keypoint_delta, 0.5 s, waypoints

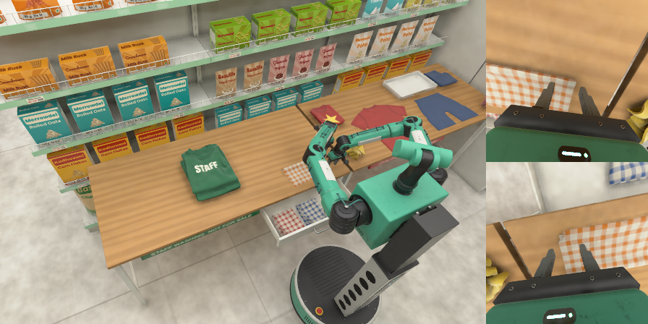R 621 1505 1228, -8 100 4, -90 -5 -43, 50. L 572 1505 1328, -2 100 -8, 90 5 42, 50. Base. Camera 2359, 3 77 63, 100 -4 0

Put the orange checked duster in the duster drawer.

R498542497 L501543496502500499502500498 B500500500
